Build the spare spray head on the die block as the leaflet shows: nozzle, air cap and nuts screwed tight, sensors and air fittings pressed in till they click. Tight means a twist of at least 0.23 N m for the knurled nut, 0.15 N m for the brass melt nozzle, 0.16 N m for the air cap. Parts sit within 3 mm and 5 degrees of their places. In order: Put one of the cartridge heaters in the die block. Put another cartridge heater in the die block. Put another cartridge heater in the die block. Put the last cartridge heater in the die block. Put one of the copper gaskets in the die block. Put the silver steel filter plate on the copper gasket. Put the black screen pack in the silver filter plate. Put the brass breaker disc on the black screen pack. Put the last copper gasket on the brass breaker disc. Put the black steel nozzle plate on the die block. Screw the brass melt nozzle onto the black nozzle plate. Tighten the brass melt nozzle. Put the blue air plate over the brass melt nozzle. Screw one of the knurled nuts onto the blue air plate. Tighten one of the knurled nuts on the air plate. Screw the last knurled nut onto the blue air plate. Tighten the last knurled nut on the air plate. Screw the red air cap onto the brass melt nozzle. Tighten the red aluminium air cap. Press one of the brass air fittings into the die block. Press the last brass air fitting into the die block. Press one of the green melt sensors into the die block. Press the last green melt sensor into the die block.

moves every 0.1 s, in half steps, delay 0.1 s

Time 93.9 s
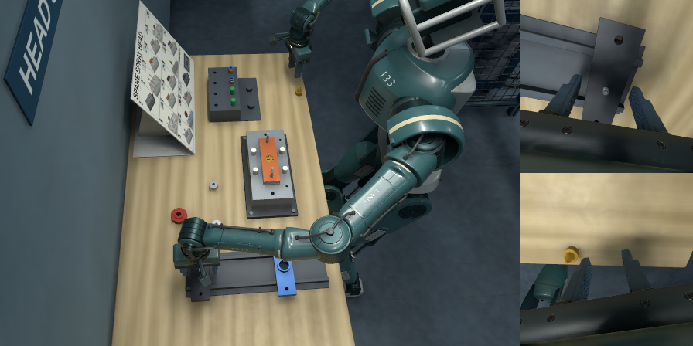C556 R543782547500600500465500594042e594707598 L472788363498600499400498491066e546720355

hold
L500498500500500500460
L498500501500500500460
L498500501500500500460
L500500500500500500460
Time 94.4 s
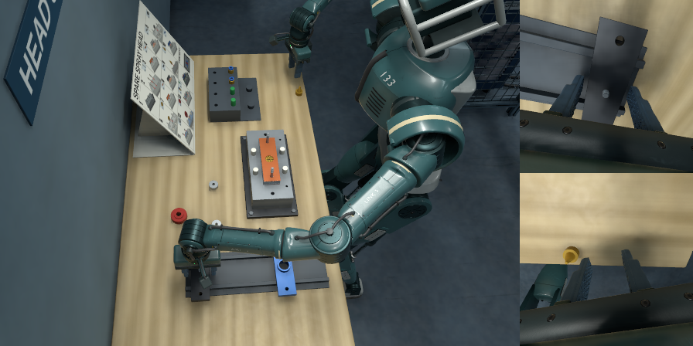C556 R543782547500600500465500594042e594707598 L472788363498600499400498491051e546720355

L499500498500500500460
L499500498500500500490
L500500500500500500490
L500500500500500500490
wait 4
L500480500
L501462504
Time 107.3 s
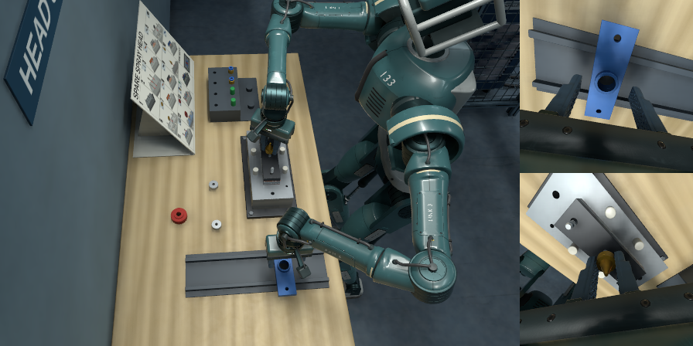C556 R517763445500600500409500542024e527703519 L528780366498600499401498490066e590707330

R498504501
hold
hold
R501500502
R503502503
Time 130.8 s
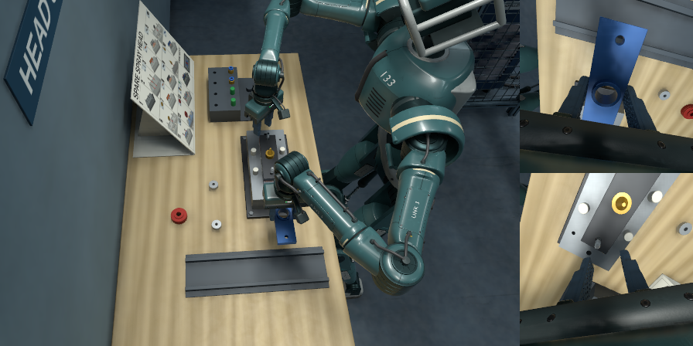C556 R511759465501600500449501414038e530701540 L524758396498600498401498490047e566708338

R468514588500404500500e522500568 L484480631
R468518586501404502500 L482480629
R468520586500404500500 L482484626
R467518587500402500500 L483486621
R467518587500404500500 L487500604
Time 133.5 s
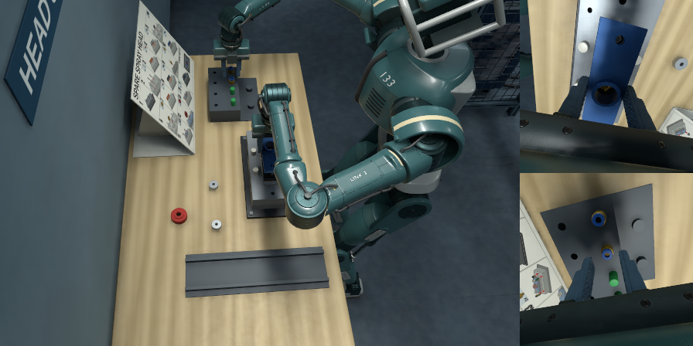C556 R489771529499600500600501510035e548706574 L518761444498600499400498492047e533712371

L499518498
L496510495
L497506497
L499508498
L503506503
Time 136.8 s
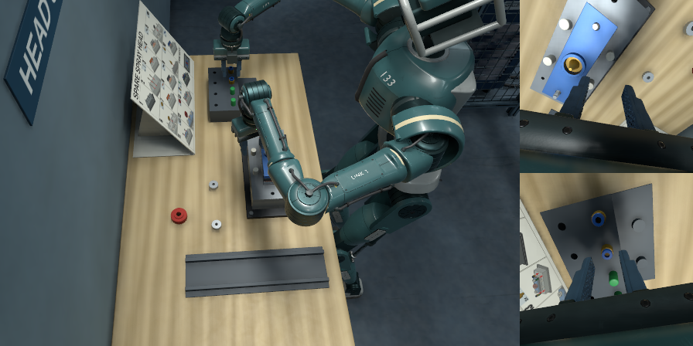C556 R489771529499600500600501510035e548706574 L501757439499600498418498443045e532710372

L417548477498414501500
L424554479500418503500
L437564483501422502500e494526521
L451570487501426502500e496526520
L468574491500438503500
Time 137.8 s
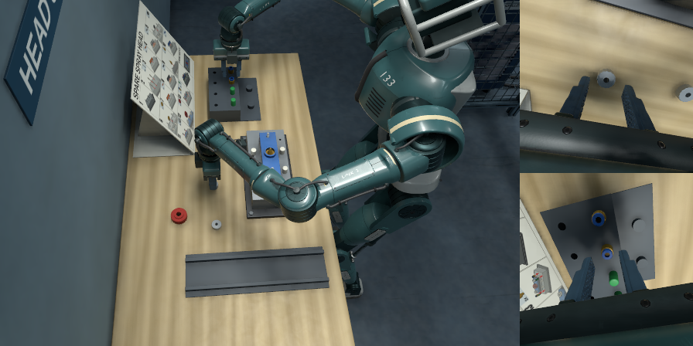C556 R489771529499600500600501510035e548706574 L478784433502600498509497400045e531722381

hold
hold
L502514499
L503530500
L503538500
L500534500
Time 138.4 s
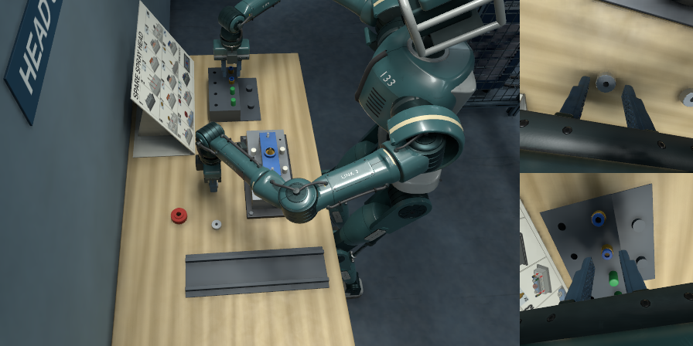C556 R489771529499600500600501510035e548706574 L478788433501600498509498400045e531725381

L500520500
hold
hold
L500500500500500500460
L500500500500500500460
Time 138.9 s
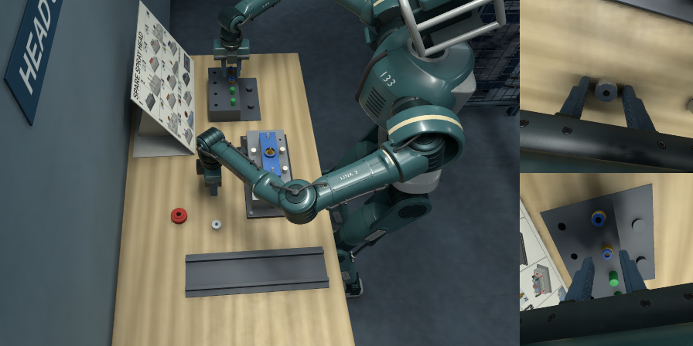C556 R489771529499600500600501510035e548706574 L478792433501600498508498400045e531726382

L500500500500500500460
L500500500500500500465
hold
hold
hold
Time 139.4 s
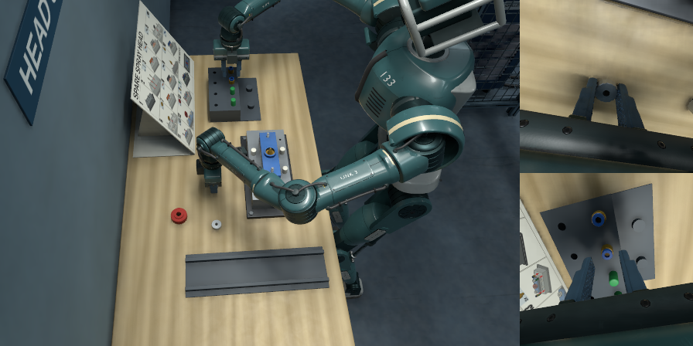C556 R489771529499600500600501510035e548706574 L478792433501600498508498400027e531726382

hold
L500480500
L501458502500498500500
L513440512501490502500
L532434522500478500500e497470487
L557430535500456500500e497470487
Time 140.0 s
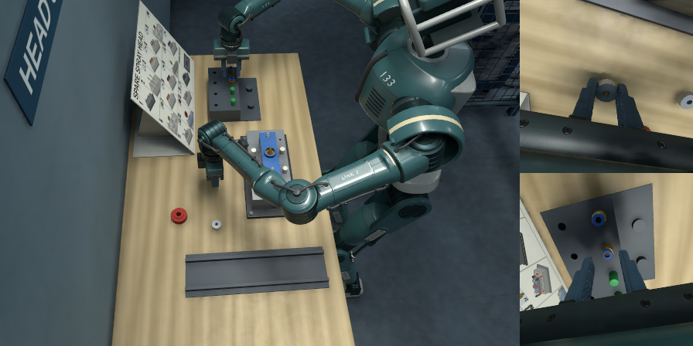C556 R489771529499600500600501510035e548706574 L482781435501600498516498401027e531721379

L576428548500436500500
L591428562500426500500
L594428569500422497500
L594432569500422497500
L589438563502426499500e486482530
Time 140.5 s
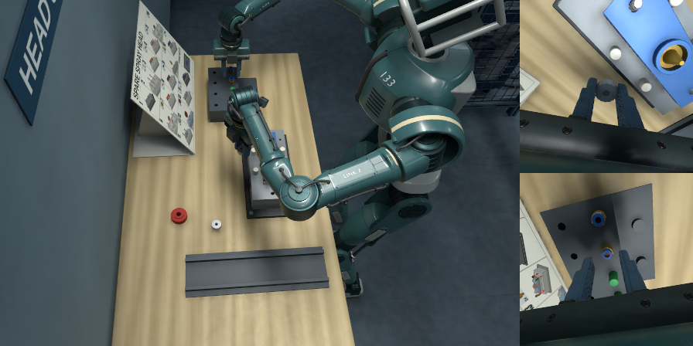C556 R489771529499600500600501510035e548706574 L504763451502600499572498430027e530717381

L578454557500440500500
L562474547500458500500
L540496531500476497500
L520510514
hold
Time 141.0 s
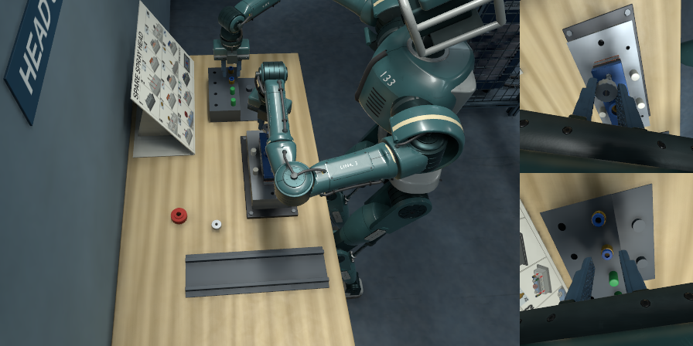C556 R489771529499600500600501510035e548706574 L517757461503600500591497458027e527716387

L501504502
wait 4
L502502499
L502504499501500502500
L500508500
L500512500
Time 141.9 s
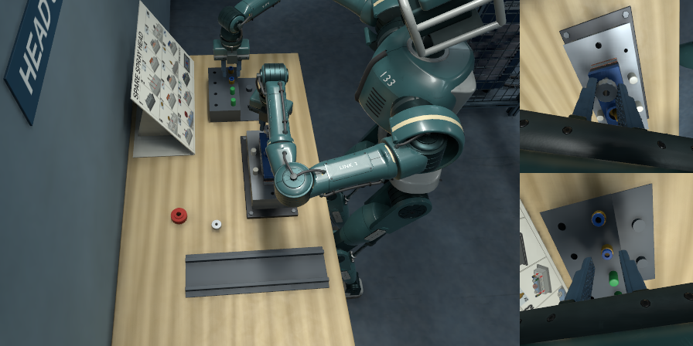C556 R489771529499600500600501510035e548706574 L518759461502600500591498458027e528717387

L500514500
L500512500
L500508500
hold
hold
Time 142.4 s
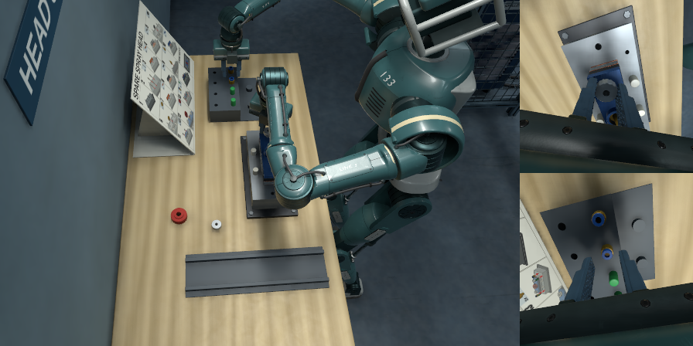C556 R489771529499600500600501510035e548706574 L518761461502600500591498458027e528718387

hold
L500504500
L500508500498508501500
L500508500498546501500
L500502500500588500500
L500502500500610500500
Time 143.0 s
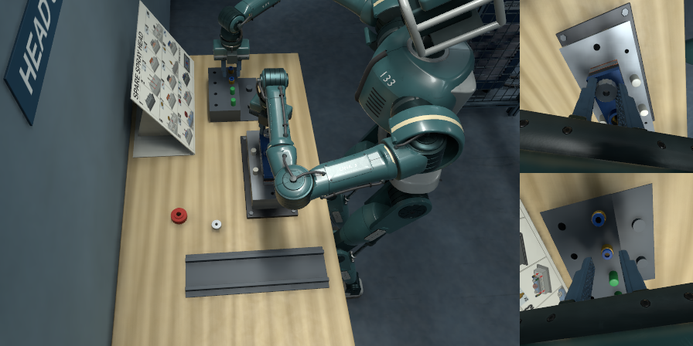C556 R489771529499600500600501510035e548706574 L518762461502600499580498440027e528718386

L500502500500614500500e499488496
L500502500500616500500
L502502499500616500500
L502502499500616500500
L502502499498614501500e499488498
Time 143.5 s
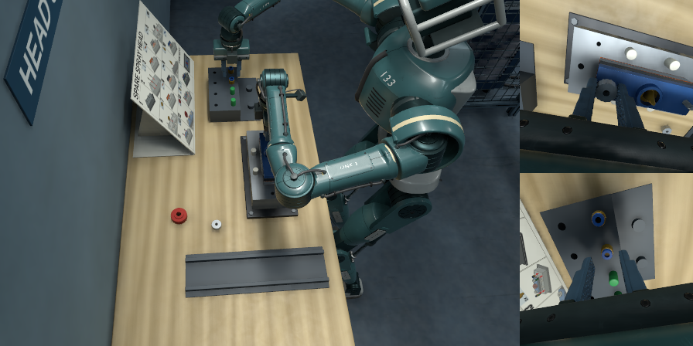C556 R489771529499600500600501510035e548706574 L518762460500600498489498401027e528716386

L502502499498616501500
L502502499500616500500
L500502500497616500500
L500502500497614500500
L500502500498614501500e499488498
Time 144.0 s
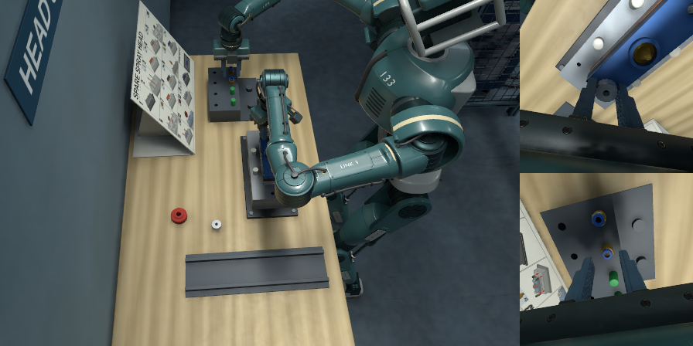C556 R489771529499600500600501510035e548706574 L517762459498600498409498458027e527713386

L502502499500614500500
L500502500500616500500
L499500498498616501500
L500500500498616501500
L500500500498616501500e498488501
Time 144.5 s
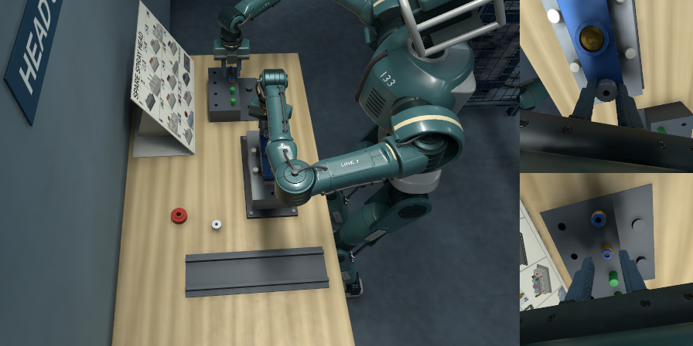C556 R489771529499600500600501510035e548706574 L517762460497600501417497556027e527712385

L502502499498616501500
L502502499500614500500
L500502500500616500500
L500500500500616500500
L500500500500614500500e500492497
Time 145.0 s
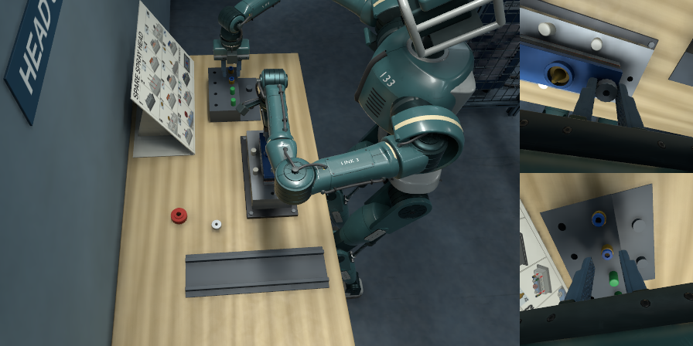C556 R489771529499600500600501510035e548706574 L517763460499600503507498600027e527710386

L502500499500614500500
L502500499498614501500
L502498499498608501500
L502498499500570500500
L502498499500528500500
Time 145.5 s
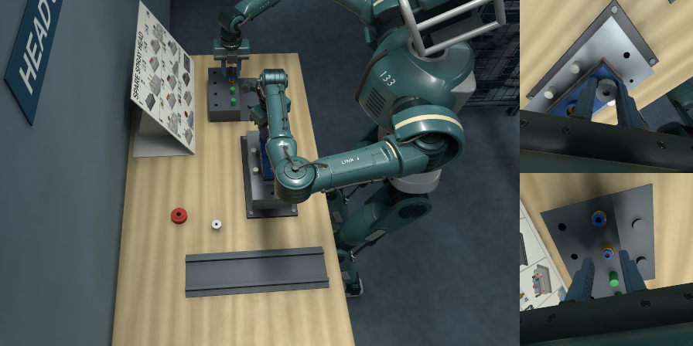C556 R489771529499600500600501510035e548706574 L517763461501600502587498550027e527709385

hold
hold
L502498499498500501514
L502498499498500501509
L500498500500498500500
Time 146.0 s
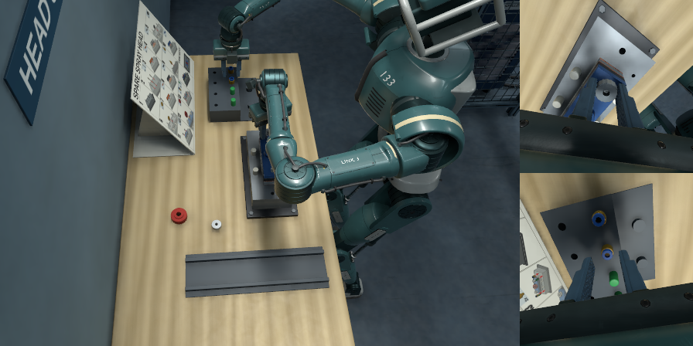C556 R489771529499600500600501510035e548706574 L517763461501600502589498545033e527709386

hold
L499502498500490500500
L500500500500450500500
L500500500500406500500e500498497
L500500500500380500500
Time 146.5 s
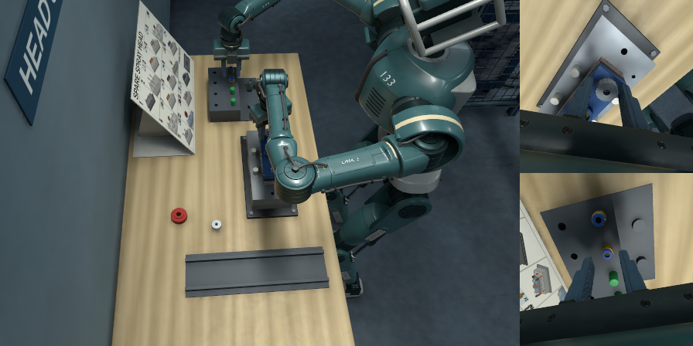C556 R489771529499600500600501510035e548706574 L517762461501600502576498565036e527709386

L500500500500376500500
L500500500500376500500
L500500500500376500500e500502500
L500500500500376500500
L500500500500376500500
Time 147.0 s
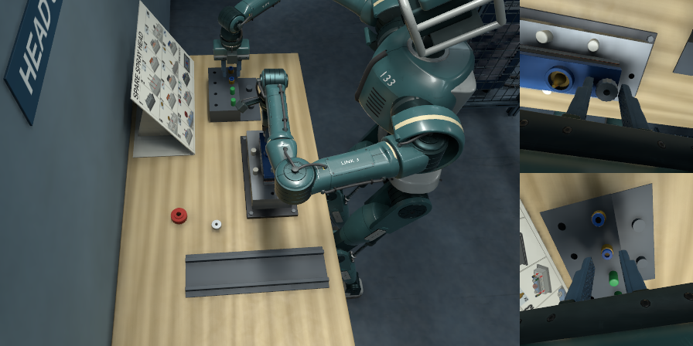C556 R489771529499600500600501510035e548706574 L517762460498600502475498597036e527710386

L500502500501376502500
L500502500501376502500
L502500499500376500500e500502500
L502500499502376499500
L500500500502376499500
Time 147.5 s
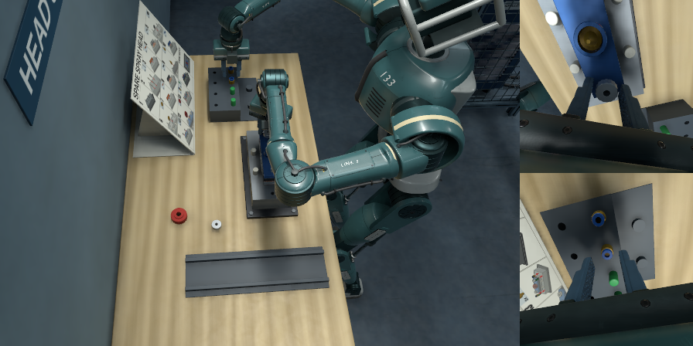C556 R489771529499600500600501510035e548706574 L517763459497600499402497521036e527712385

L500500500500376500500
L500498500500376500500e500504503
L500498500500376500500
L500500500500374500500
L500502500502376499500
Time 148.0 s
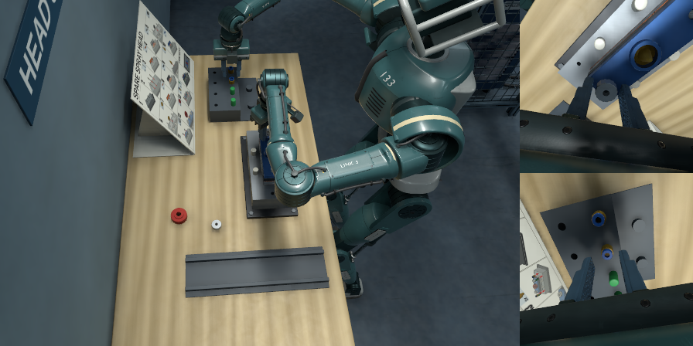C556 R489771529499600500600501510035e548706574 L518762459499600497439497421036e527714386

L501500502502376499500e502508499
L502500499500376500500
L500500500500376500500
L500500500500376500500e502510499
L498500501500376500500
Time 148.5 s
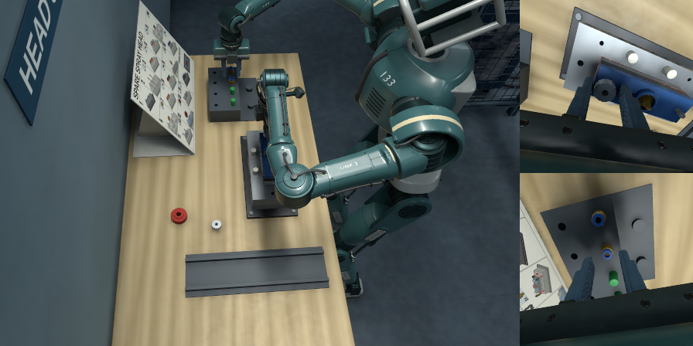C556 R489771529499600500600501510035e548706574 L518762460502600498544498410036e528717386

L498500501500382500464
L500500500500426500500
L500500500500470500500
hold
hold
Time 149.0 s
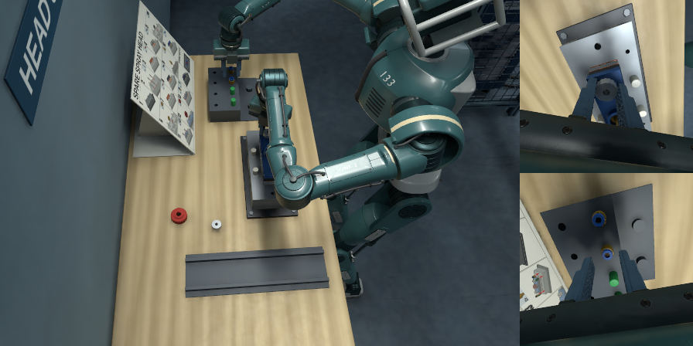C556 R489771529499600500600501510035e548706574 L518762461502600500590498457027e528719386

hold
L502500499500550500500e499488496
L502500499500600500500
L502500499500622500500
L502500499500624500500
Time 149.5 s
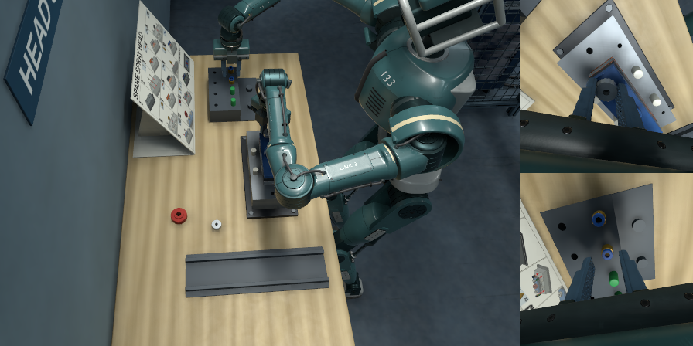C556 R489771529499600500600501510035e548706574 L518762460502600499554498416027e528717386

L502500499500626500500
L502500499500626500500e499486496
L502500499500624500500
L502500499500624500500
L502500499500626500500
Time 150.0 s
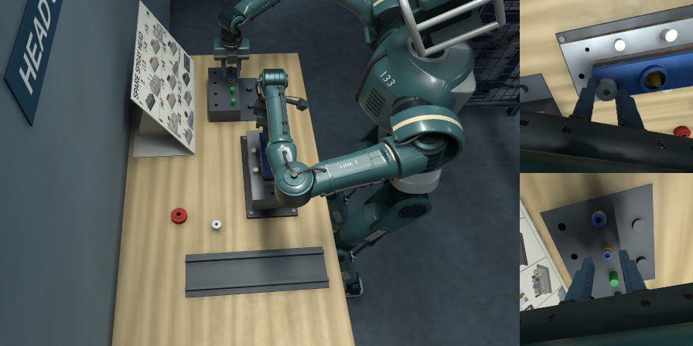C556 R489771529499600500600501510035e548706574 L518763460499600498448498415027e527714386

L502500499500626500500
L500500497500624500500e499486498
L500500497498624501500
L500500497498626501500
L500500497500626500500
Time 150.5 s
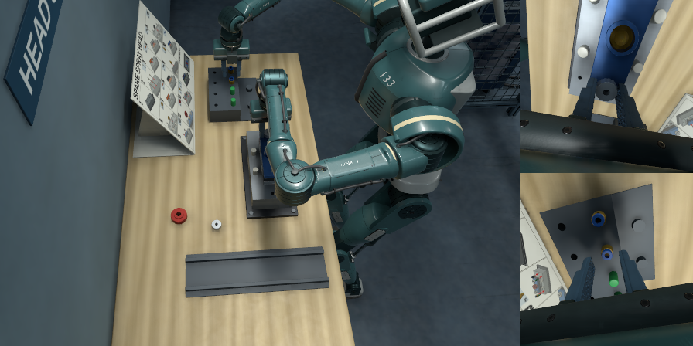C556 R489771529499600500600501510035e548706574 L517763460497600499401498510027e527712386

L500500497500624500500
L500502497498624501500e500492497
L499502498498626501500
L499502498498624501500
L499502498500624500500
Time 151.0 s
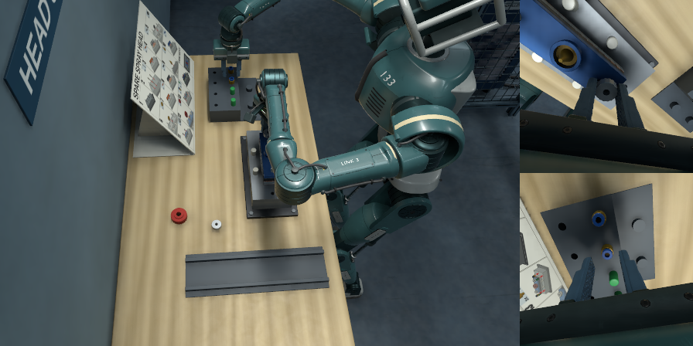C556 R489771529499600500600501510035e548706574 L517763460498600502465498594027e527711386

L499502498500626500500e500492497
L499502498500624500500
L499502498500624500500
L499502498498624501500
L499502498500616500500
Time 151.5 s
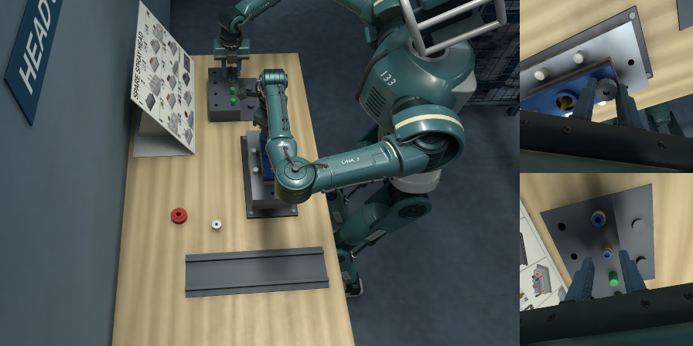C556 R489771529499600500600501510035e548706574 L517763461501600502569498572027e527709386

L499502498500574500500e500494497
hold
L499502498500504500500
hold
hold
L499502498500500500514
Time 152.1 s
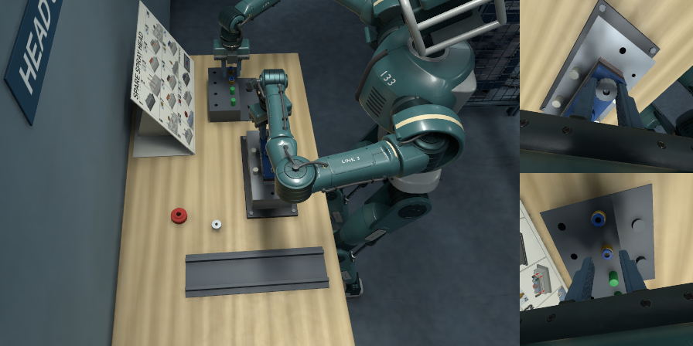C556 R490771529499600500600501510035e548706574 L517763461502600502589498545027e527709385

L499502498500500500509
hold
hold
L501498502500492500500
L501498502500450500500
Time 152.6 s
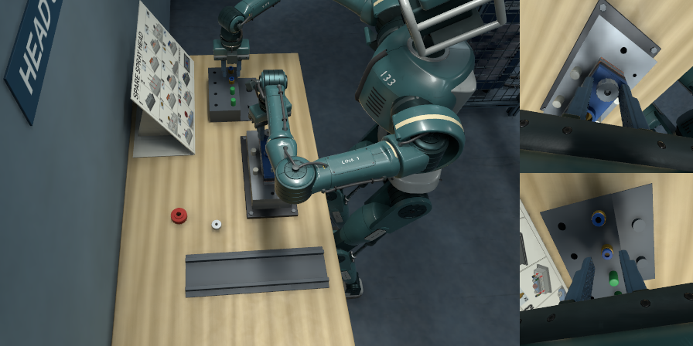C556 R489771529499600500600501510035e548706574 L517763460502600502589498546036e527709385

L500500500500404500500
L500500500500380500500e500504500
L499500498500376500500
L500500500500376500500
L500500500500376500500e500502500
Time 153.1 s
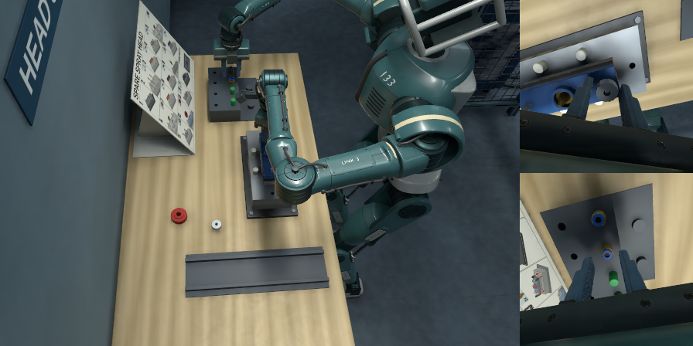C556 R489771529499600500600501510035e548706574 L517763460500600503520497598036e527710385

L500500500500376500500
L500500500500376500500
L500500500500376500500
L500500500500376500500e500502500
L500500500500376500500
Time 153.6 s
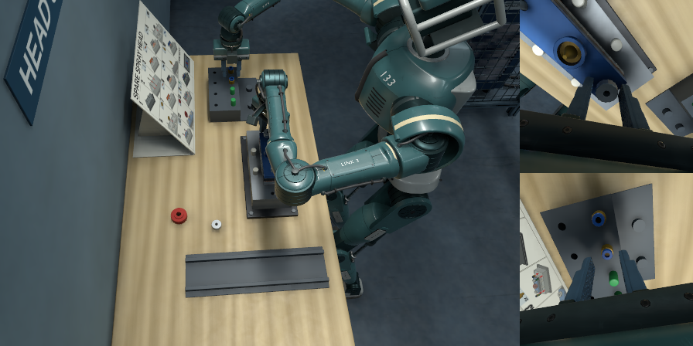C556 R489771529499600500600501510035e548706574 L517763460497600501421497561036e527711385

L500500500500376500500
L503500500500374500500
L503500500500376500500
L500500500500376500500e500504500
L500500500500376500500
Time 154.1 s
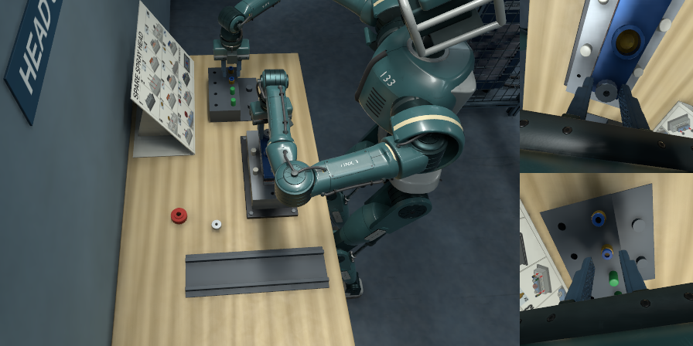C556 R489771529499600500600501510035e548706574 L518763459498600498410497456036e527713386

L500500500500374500500
L500500500502376499500
L500500500503376500500e502506499
L501500502501376502500
L501500502500376500500
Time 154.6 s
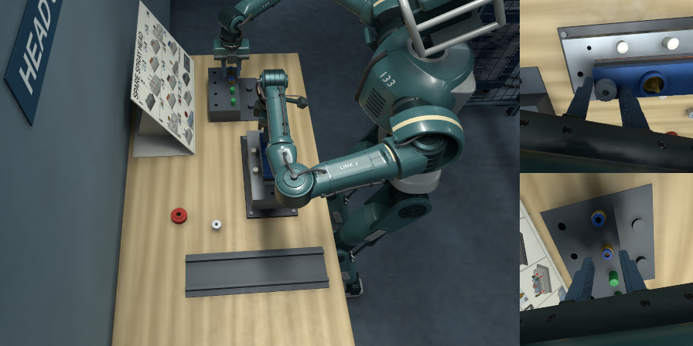C556 R489771529499600500600501510035e548706574 L518763460500600498501498400036e528715386

L501500502500376500500
L500500500500374500500
L500500500500384500464e501508502
L500502500502424499500
hold
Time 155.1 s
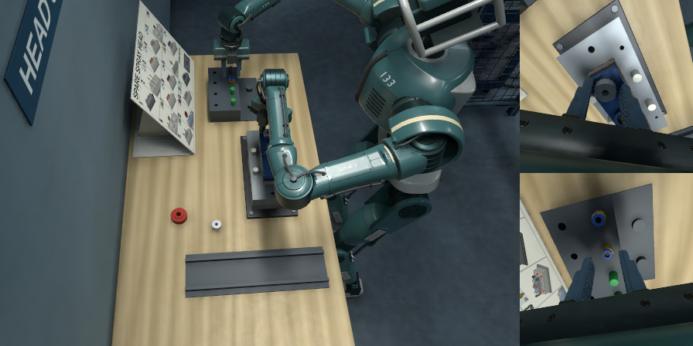C556 R489771529499600500600501510035e548706574 L518763460502600499588498452030e528718386

L502500499500496500500
hold
hold
L502502499500550500500
L502502499500600500500
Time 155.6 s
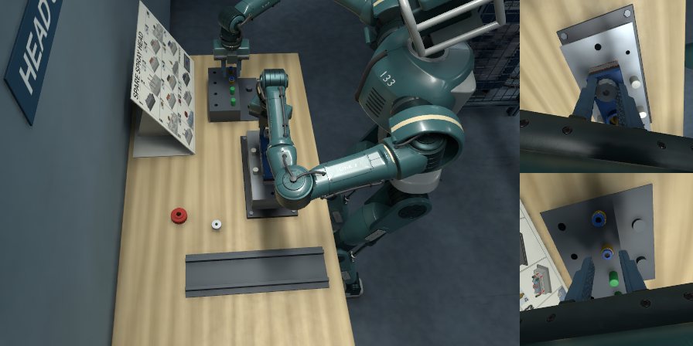C556 R489771529499600500600501510035e548706574 L518763461502600500585498447027e528718386

L502502499500624500500
L500502497498626501500e499486496
L500502497498626501500
L500502497498624501500
L500500497500624500500
